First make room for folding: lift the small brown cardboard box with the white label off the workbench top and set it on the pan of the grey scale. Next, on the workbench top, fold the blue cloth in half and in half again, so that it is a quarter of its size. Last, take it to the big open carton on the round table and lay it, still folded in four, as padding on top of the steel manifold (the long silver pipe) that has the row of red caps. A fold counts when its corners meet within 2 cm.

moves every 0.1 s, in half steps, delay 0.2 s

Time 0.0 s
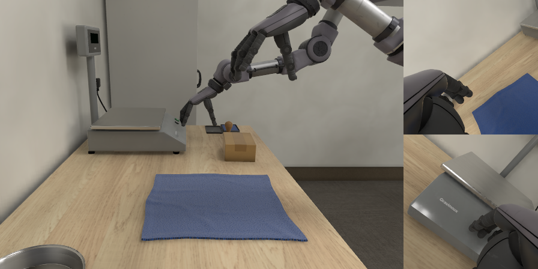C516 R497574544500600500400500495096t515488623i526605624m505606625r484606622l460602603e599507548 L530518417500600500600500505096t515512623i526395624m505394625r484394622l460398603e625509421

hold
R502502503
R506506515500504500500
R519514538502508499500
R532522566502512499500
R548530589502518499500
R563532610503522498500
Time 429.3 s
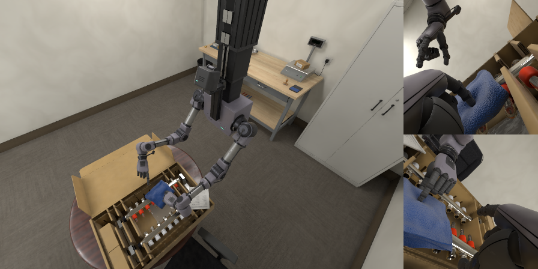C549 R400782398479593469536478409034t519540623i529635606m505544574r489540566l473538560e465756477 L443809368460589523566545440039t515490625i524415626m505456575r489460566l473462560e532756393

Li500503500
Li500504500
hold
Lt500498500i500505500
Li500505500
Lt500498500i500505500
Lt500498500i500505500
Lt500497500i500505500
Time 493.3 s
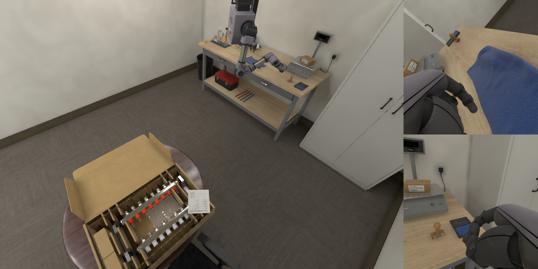C549 R705729671513585551599490491000t533578594i526610621m505540564r489537559l473536554e599723650 L684764864515599504444505583025t515481624i523426625m505457574r489460566l473462559e602682850

R498512504498500504500 L519478408482468510500
R500514504500500506500 L521478406480468510500
R500514504 L519478408480468510500
R500514506500500504500 L519478406480466512500
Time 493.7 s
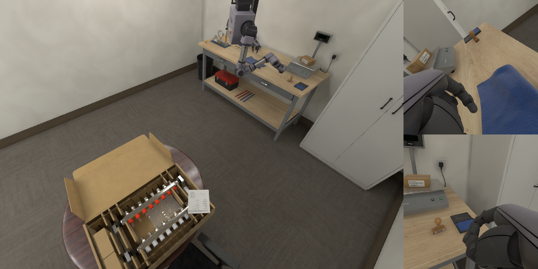C549 R705732672510586550599494491000t533578594i526610621m505540564r489537559l473536554e600723653 L688759844507600494426509567025t515481624i523426625m505457574r489460566l473462559e596679851

R500514504498500504500 L517478406482466512500
R502512504500500504500 L519478408482468510500
R500512502500500506500 L519480408482468510500
R498514504 L519478406482466512500
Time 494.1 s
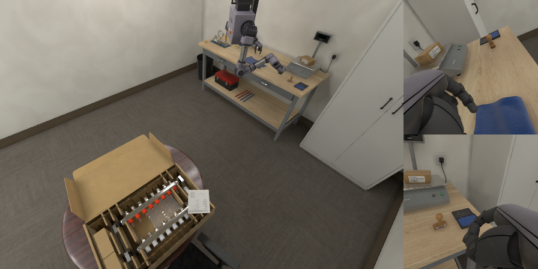C549 R705735673507586550600497491000t533578594i526610621m505540564r489537559l473536554e601724655 L691755824502598482412510546025t515481624i523426625m505457574r489460566l473462559e592687846

R500514504500500504500 L517480408482466512500
R500514504500500504500 L517478408482468510500
R502512502500500506500 L517480408482468510500
R500514504 L517478406482468512500
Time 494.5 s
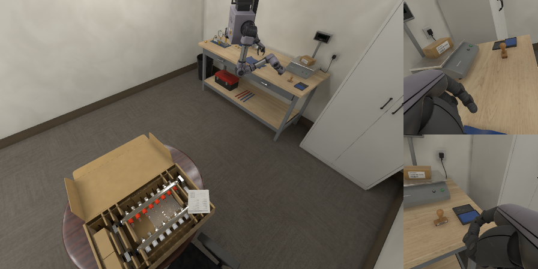C549 R704738674504586550600500491000t533578594i526610621m505540564r489537559l473536554e601724657 L695750805499595470403507523025t515481624i523426625m505457574r489460566l473462559e590703831

R500514504500500504500 L517480406482468512500
R500514504498500504500 L517478408482468512500
R502512504498500506500 L517478406482468512500
R500510502500500504500 L513484430488476508500
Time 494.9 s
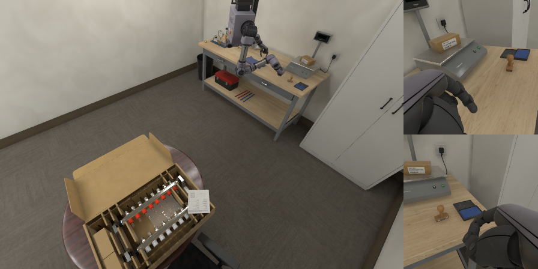C549 R704740674502586550600504491000t533578594i526610621m505540564r489537559l473536554e602724659 L698746785500591458400500500025t515481624i523426625m505457574r489460566l473462559e593719804

L506494464
R498502502 L500498494500498502500
hold
hold
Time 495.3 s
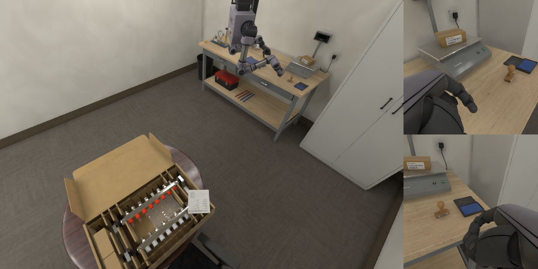C549 R704742675499587550599506491000t533578594i526610621m505540564r489537559l473536554e603724660 L701743771503587450402494483025t515481624i523426625m505457574r489460566l473462559e598724777

hold
Rt500498503
Rt498483516i500499501m500500502
Rt493449532i500497503m500501505r500501502l500500501
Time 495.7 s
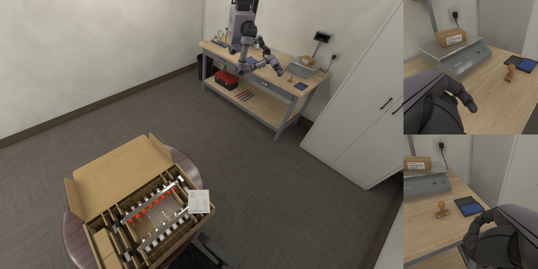C549 R704742675499587550599506491000t533578594i526610621m505540564r489537559l473536554e603724660 L701742771503587450402493483025t515481624i523426625m505457574r489460566l473462559e599724777

Rt488425527i499493504m500502507r500501504l500501503
Rt486436514i499494503m500501506r500502506l500501504
Rt489459500i500498501m500502505r500502505l500501504
Rt493479496m500502504
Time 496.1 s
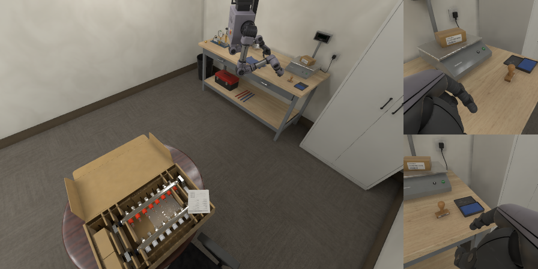C549 R705742675499587550599506491025t527534625i526607624m505541569r489538561l473536555e603724660 L701742771503587450402493483025t515481624i523426625m505457574r489460566l473462559e599724777

Rt496488497
Rt498493498
B500502504
B502507514
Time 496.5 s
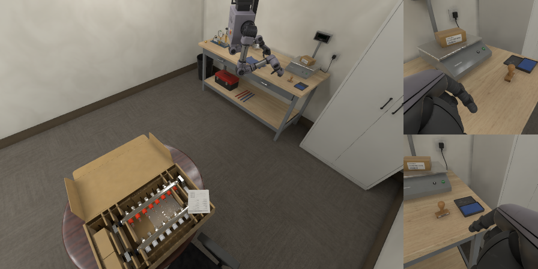C549 R704742675499587550599506491068t516491624i526605625m505543574r489540566l473537559e603724660 L701742771503587450402493483025t515481624i523426625m505457574r489460566l473462559e599724777

B504515528
B506522542
B507529556
B507534565
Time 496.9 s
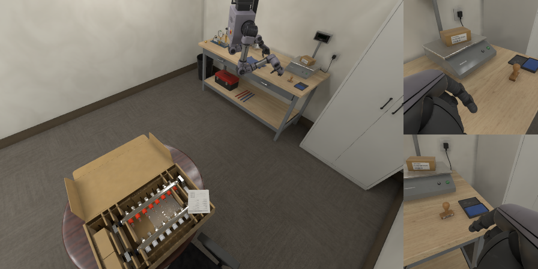C549 R707742681498587550600506494071t515488623i526605625m505544575r489540566l473537559e606724663 L699742777504587450402493480025t515481624i523426625m505457574r489460566l473462559e597724780

B508538573
B509540576
B509540578
B508541579
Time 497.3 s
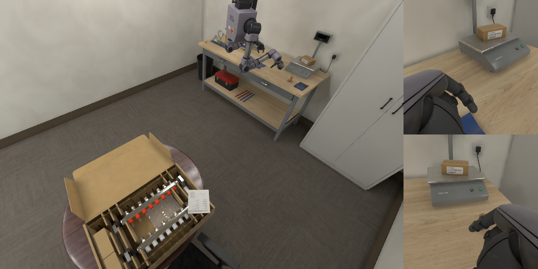C549 R714742716489587549599506512072t515488623i526605625m505544575r489540566l473537559e618724679 L689742808513587452407493463025t515481624i523426625m505457574r489460566l473462559e588724793

B508539575
B508534565
B507529556
B505522544
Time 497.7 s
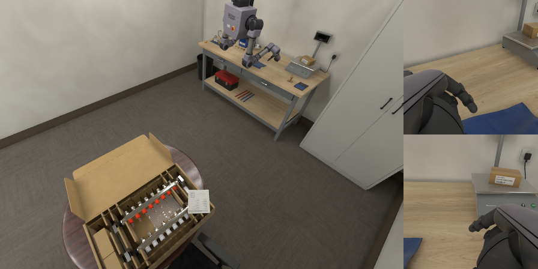C549 R714742758478587545594506534072t515488623i526605625m505544575r489540566l473537559e628724702 L670742843523587456418493443025t515481624i523426625m505457574r489460566l473462559e575724806

B504516532
B502508517
hold
hold
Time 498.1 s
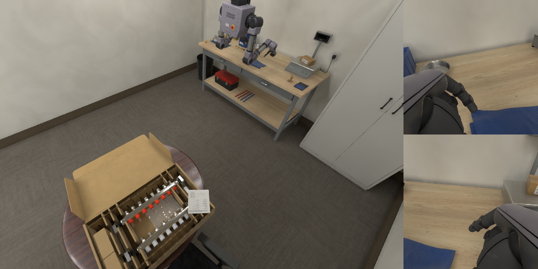C549 R709742784472587542589506546072t515488623i526605625m505544575r489540566l473537559e632724716 L654742862529587460426493433025t515481624i523426625m505457574r489460566l473462559e565724812

hold
hold
hold
hold
